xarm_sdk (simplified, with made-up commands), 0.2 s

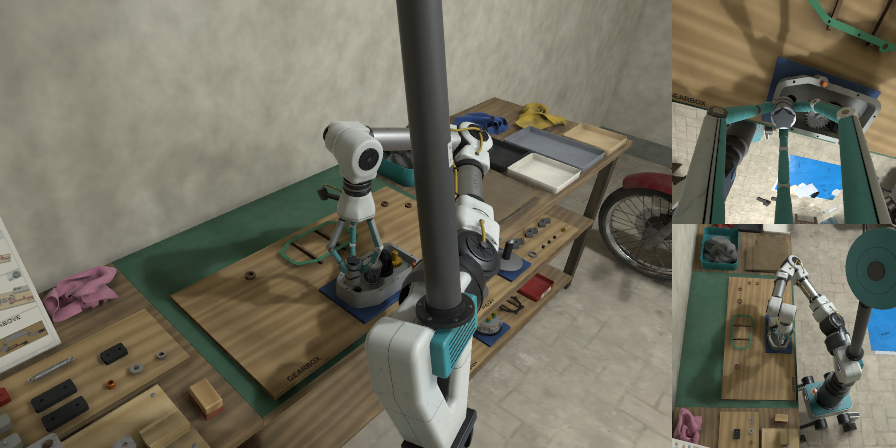R 347 -236 123, -1 -1 -100, -43 -90 2, 30, tips 0 -22 200, 18 10 199, -18 10 199. Base. Camera -107 584 872, 43 -70 -56, -84 -54 3
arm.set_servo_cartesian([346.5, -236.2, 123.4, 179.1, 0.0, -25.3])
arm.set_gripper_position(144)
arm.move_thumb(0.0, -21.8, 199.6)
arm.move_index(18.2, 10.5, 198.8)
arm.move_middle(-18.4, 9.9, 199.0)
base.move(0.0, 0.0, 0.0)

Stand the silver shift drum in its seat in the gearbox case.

arm.set_servo_cartesian([344.0, -248.1, 120.1, 178.8, -0.1, -25.3])
arm.set_gripper_position(73)
arm.move_thumb(0.0, -1.3, 193.7)
arm.move_index(-5.1, -4.9, 188.8)
arm.move_middle(6.8, -7.2, 188.1)
base.move(0.0, 0.1, 0.0)
